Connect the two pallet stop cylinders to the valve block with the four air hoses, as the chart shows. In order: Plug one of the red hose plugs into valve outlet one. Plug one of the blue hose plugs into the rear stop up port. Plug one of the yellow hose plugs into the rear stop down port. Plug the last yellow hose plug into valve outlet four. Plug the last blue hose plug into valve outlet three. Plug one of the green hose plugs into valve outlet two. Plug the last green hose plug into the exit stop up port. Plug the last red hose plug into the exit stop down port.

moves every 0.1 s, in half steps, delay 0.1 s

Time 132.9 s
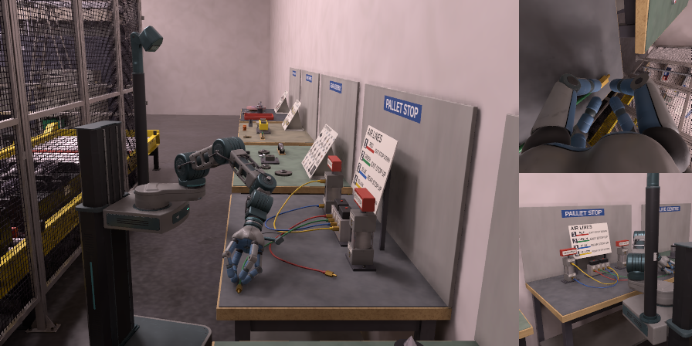C514 R487657564477565428418447478028t500477657i523500657m500524658r476500657e473581664

R500506490
R502500498500498500500t500505500i496500500m500495500r505500500
R500500500
R500502500t500505500i495500500m500495500r505500500
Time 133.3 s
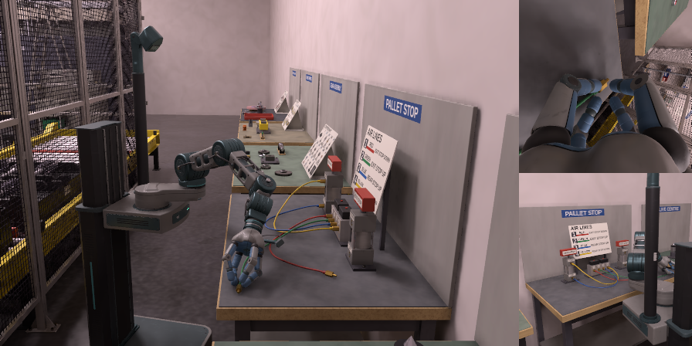C514 R487658562477565428418447477024t500479658i522500657m500522658r478500657e473583662

R500504500t500505500i495500500m500495500r505500500
R500504500t500505500i495500500m500495500r505500500
R500504500t500501500i495500500m500495500r505500500
R500504500t500499500i495500500m500495500r505500500
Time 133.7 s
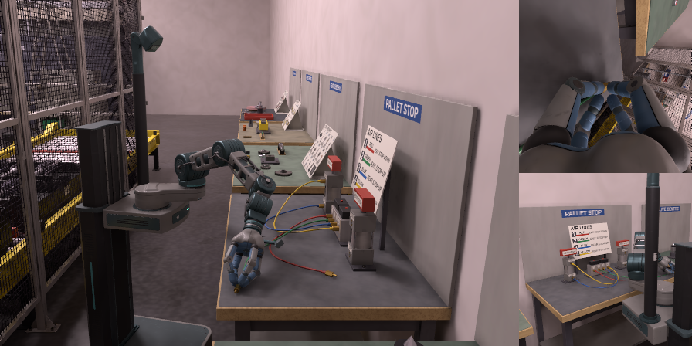C514 R487659562477565428418447477013t500485658i516500657m500516658r484500658e473583662

R500504500i495500500m500495500r506500500
Ri495500500m500495500r506500500
Ri495500500m500494500r506500499
R500504500i495500500m500494500r502500499
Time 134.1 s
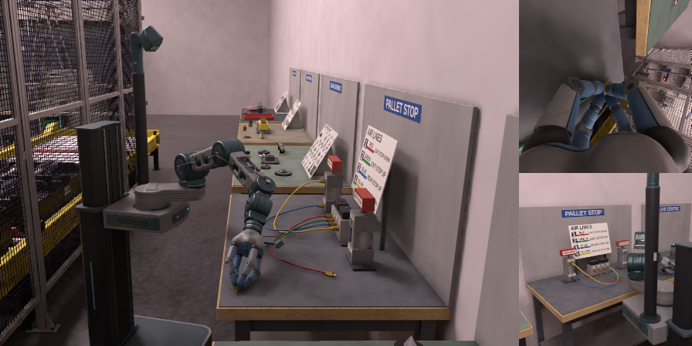C514 R487659562477565428418447477010t500483658i512500658m500512658r488500659e473583662

Rt500501499i497500499m500497498r504500498
Rt500506497i491500495m500490494r511500494
R500504500t500507497i490500494r512500494
Rt500506498i491500495
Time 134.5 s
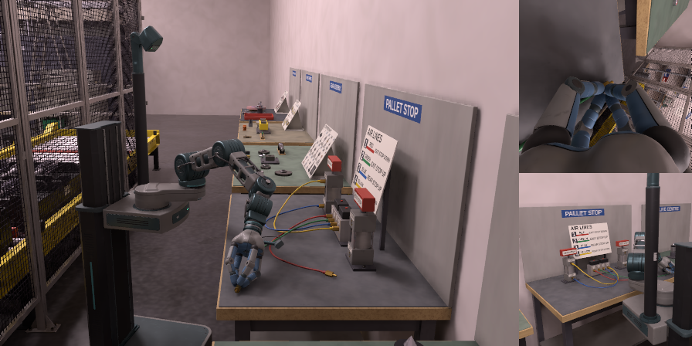C514 R487660563477565428418447477007t500484657i510500658m500511658r489500658e473583662

hold
Rt500505498i491500495m500489494r511500495
Rt500506497i490500494m500488493r512500494
Rt500507497i489500493m500487493r514500493
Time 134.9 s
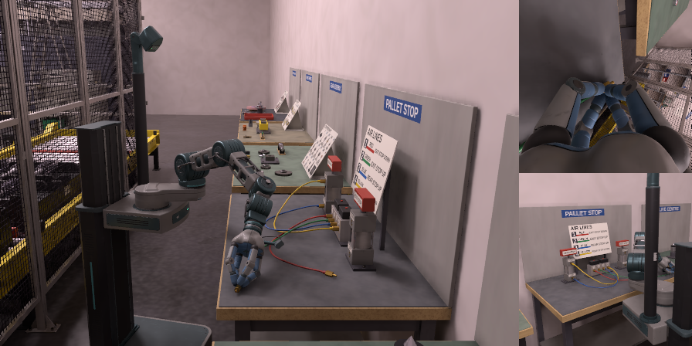C514 R487660563478565428418447477006t500485657i510500658m500511658r489500658e473583662

Rt500508496i487500493m500485492r515500492
hold
Rt500509495i485500491m500483490r517500490
R500494500t500510495i484500491m500482490r518500490
R502476502500498500500t500511495i483500490m500481489r519500489
R512458508500490500500t500511494i482500489m500480488r521500488
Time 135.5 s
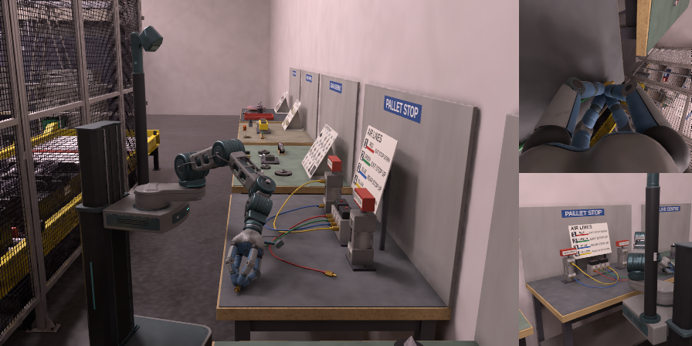C514 R487659563478566428419447477006t500485657i509500657m500510658r490500658e473583662

R526452519502478502500t500512493i481500488m500479487r522500487
R538454527502470502500t500513493i480500487m500478486r523500486
R545460530504464501500i479500486m500477485r524500485
R547466531505462503500t500515492i478500486m500476484r525500484
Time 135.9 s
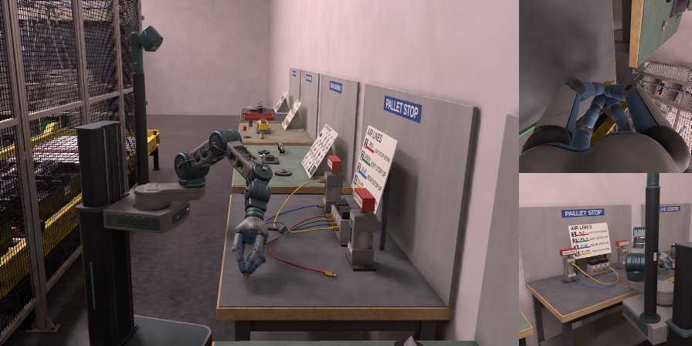C514 R494649567490566426424447463006t500485657i508500657m500510658r490500658e470575667

R547470533505460503500i477500485m500475483r526500483
R550476535504460501500t500516491i476500484m500474482r527500482
R550478535502460502500t500517490i475500483m500473481r528500481
R552484537504460501500i474500482m500472481r529500480
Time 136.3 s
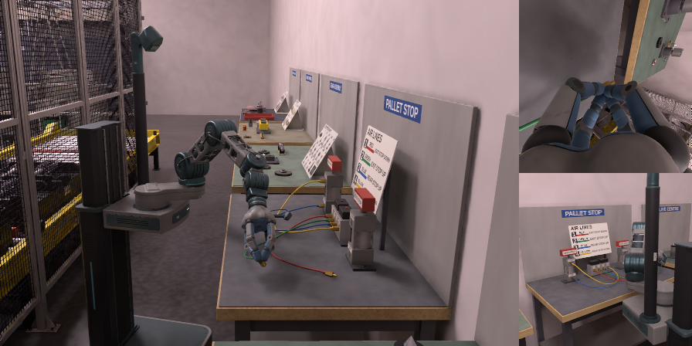C514 R505644574510568428439447441006t500485657i508500657m500510658r490500658e465567674

R554488536504460501500t500518489i474500481m500471479r530500479
R552492537504462501500t500519489i473500480m500470479r531500478
R554494538504462501500t500520488i472500479m500469477r532500477
R554496538504460501500i471500479m500468477r533500476
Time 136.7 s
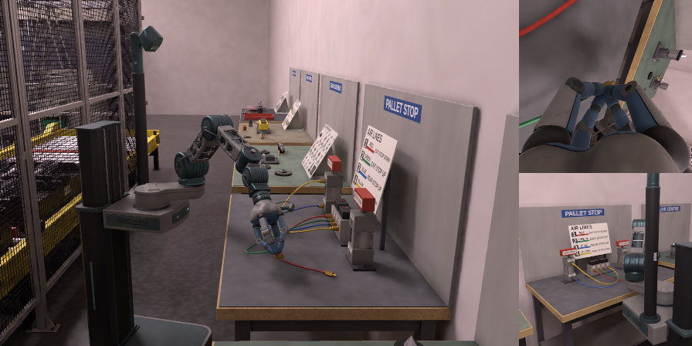C514 R515641581526570434456447427005t500485657i508500657m500510658r490500658e462562677

R554498538504460501500t500521487i470500477m500467475r534500475
R554500536504460501500
R556500538504460501500t500522486i468500475m500465473r535500473
R556500538504460501500t500523485m500464472r536500471e502510487
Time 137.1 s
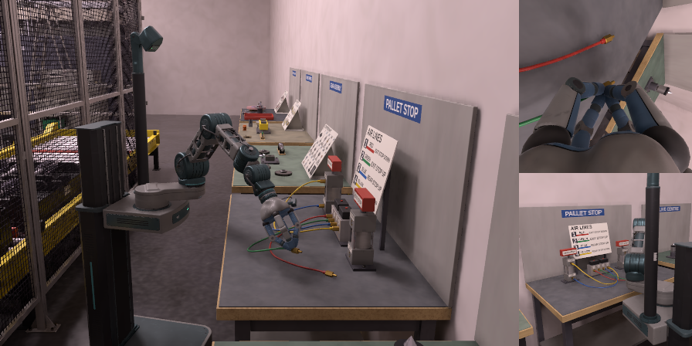C514 R529641591545572447483449416005t500485657i508500656m500510658r490500658e460561676

R554500538505460503500t500524485i467500473m500464471r537500471
R554502538504460501500t500524484i466500472m500463470r538500469
R558506535504460501500t500525483i465500471m500462469r539500468
R560514533504460501500t500526483i464500470m500461468r540500467
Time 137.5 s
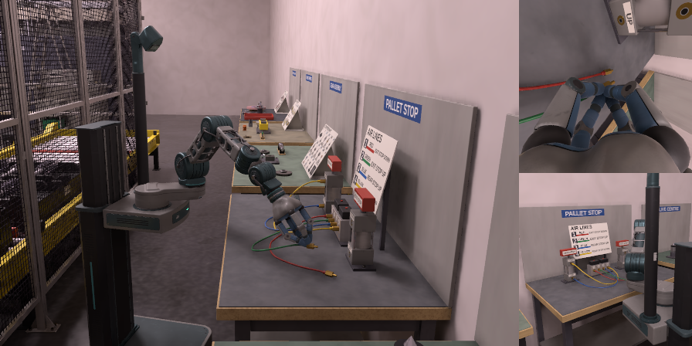C514 R541641599556574464509451413005t500485657i507500656m500509658r490500658e462563673

R561522531504460501500i464500469m500460467r540500466
R560530525502464502500t500527482i463500468m500460466r541500465
R556536515502470502500t500528481i462500467m500459464r542500464
R547536511502476500500i462500466m500458464r543500463
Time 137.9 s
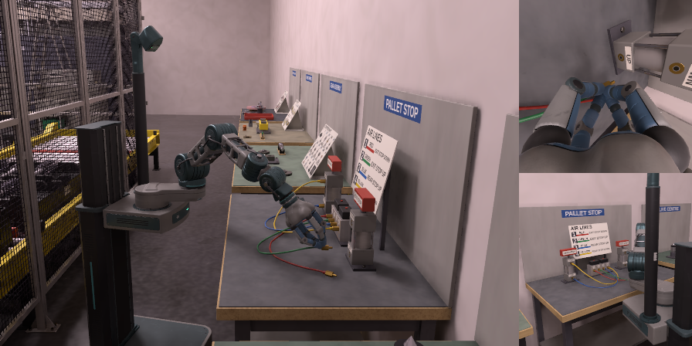C514 R554646606562576482533454418005t500485657i507500656m500509658r490500658e466569665

R533534504502484500500t500529480i461500465m500457462r543500461
R520522500502490500500t500529479i460500464m500457461r544500460
R508510500t500528481i462500466m500458464r542500463
Rt500523486i468500475m500465473r536500472
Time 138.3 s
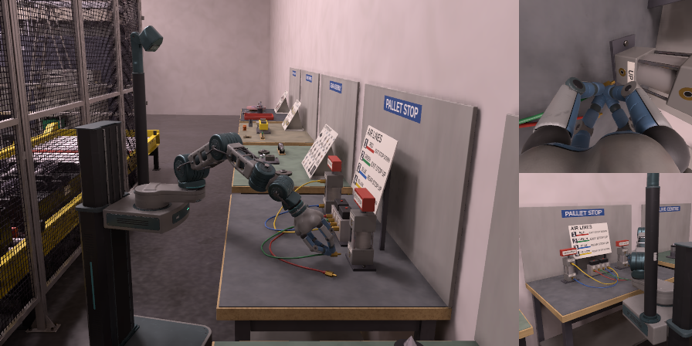C514 R561653606563577490542455421005t500485657i507500656m500509658r490500658e471576657

Rt500518490i475500483m500472481r529500480
Rt500515492i479500486m500476484r525500484
R502500500
R511500504500500502500m500475484
R522502508501500504500
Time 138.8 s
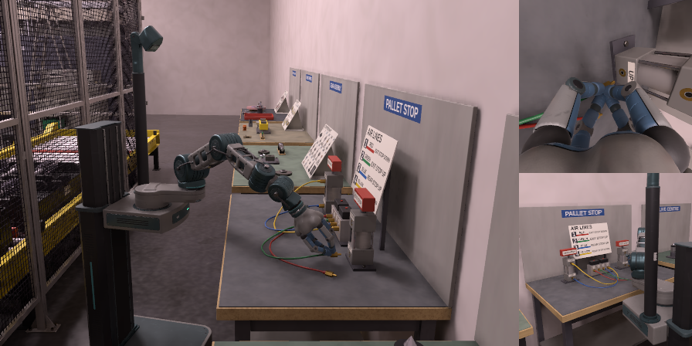C514 R561653607564577490542455421006t500485657i508500657m500510658r490500658e471577657

R526502509501500504500
R525502505499500504500
R521500504
R519500502
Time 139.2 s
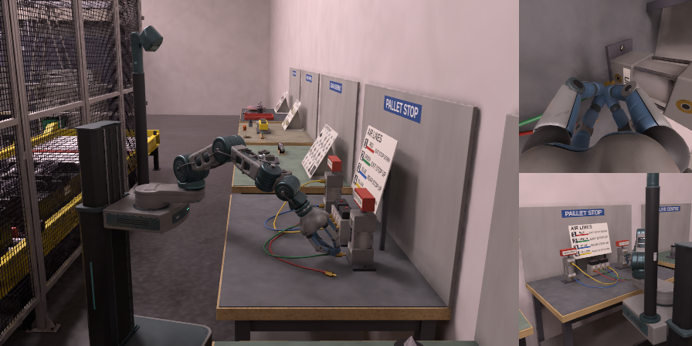C514 R566653608561578490544456421006t500485657i508500657m500510658r490500658e474579657

R514500499
R512500498
R513500502
R515498501t500517491i476500484m500473482r527500482
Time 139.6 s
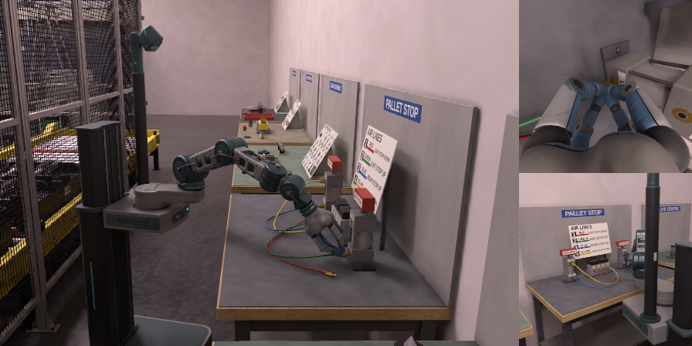C514 R569653608561579490544456421006t500485657i508500657m500510658r490500658e476581656

Rt500520488i472500479m500468477r532500477
Rt500523485i468500474m500464472r536500472
Rt500526483i464500470m500461468r540500468
Rt500529480i461500465m500457462r543500462
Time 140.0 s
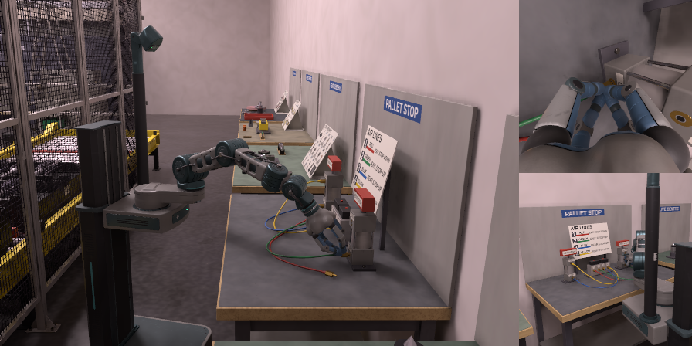C514 R570653608560579490544457421006t500485657i507500656m500510658r490500658e477582656

Rt500531477i458500460m500454457r546500457
R510498500
R516498501i459500461
R523498502
R527498503
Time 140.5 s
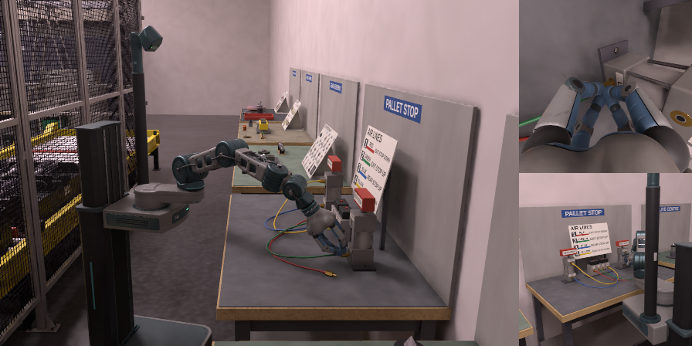C514 R570653608560579490544457421006t500485657i506500656m500510658r491500658e477582656

R529498502499500496500
R531498502
R525498501
R527498501
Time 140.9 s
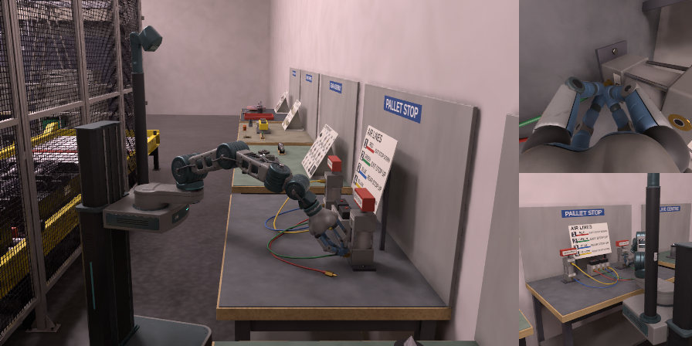C514 R572653608559580491544458421006t500485656i506500656m500510658r491500658e478584655

R523498502
R515498503
R507498503
R498498502
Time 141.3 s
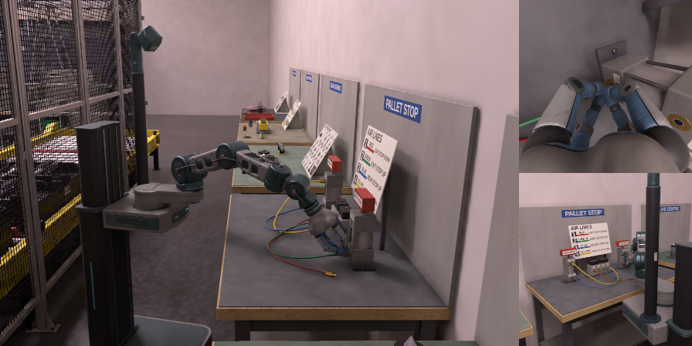C514 R572653608559580491544458421006t500485656i506500656m500510658r491500658e478584655

R496500501
R496500501
Rt500529480i461500464m500457461r543500461
Rt500530479m500456460r544500460
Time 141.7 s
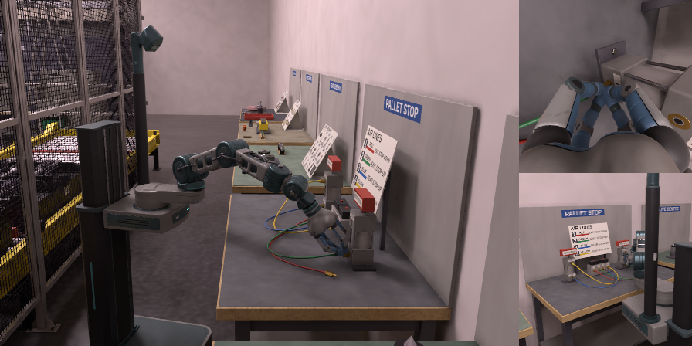C514 R572653608561579490544456421006t500485656i506500656m500510658r491500658e477582656

Rt500531478i459500461m500455457r545500457
Ri460500462m500455458r545500458
R500498500t500523485i470500474m500466471r534500471
R502498502t500506496i495500493m500491491r509500491
Rt500493501i515500501m500511499r488500499
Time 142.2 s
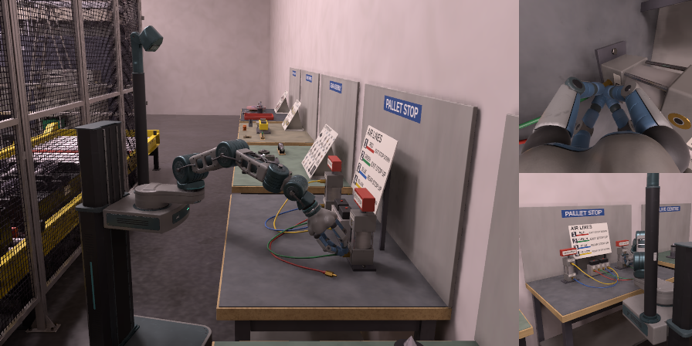C514 R572653608561579490544456421006t500485656i507500656m500510658r491500658e477582656

R498494498t500491501i516500502m500513500r485500500
R489484498t500490502i514500503r485500502
R479474498500502500500t500495501r492500501
R469462496500512498500t500499500
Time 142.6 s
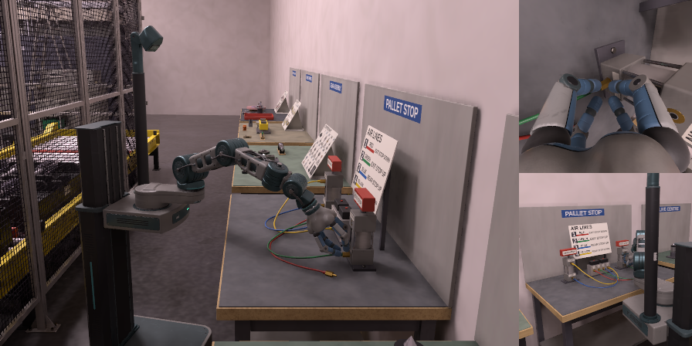C514 R570651608561578490543456421027t500476657i522500657m500522657r477500657e477581656

R458456492497522496500t500501500e474456544
R449458488497528495500r501500500
R446464484496532493500
R445476478495536493500
